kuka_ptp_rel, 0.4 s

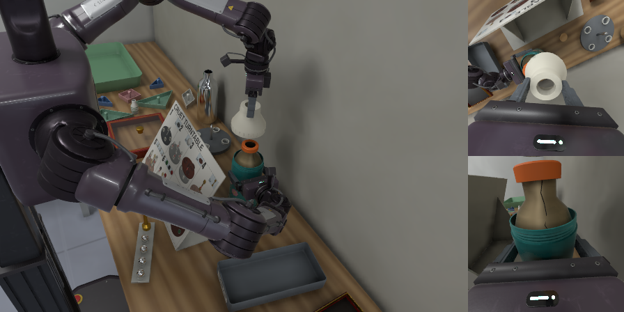R joints 62 29 -110 61 19 49 69, 561 6 923, 8 98 -17, 100 -8 0, 103. L joints 122 4 -125 68 -73 41 119, 576 51 1142, 0 1 -100, 52 86 0, 63. Torso joints 811. Base. Camera 81 -700 1697, 40 66 -64, 89 -46 8

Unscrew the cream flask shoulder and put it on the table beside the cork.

R: PTP_REL {A1 -0.06, A2 0.03, A3 0.01, A4 -0.02, A5 0.06, A6 0.05, A7 -0.03}
R: GRIP(93.3)
L: PTP_REL {A1 -3.47, A2 7.69, A3 -3.73, A4 -1.89, A5 0.70, A6 -2.86, A7 -5.66}
L: GRIP(53.3)
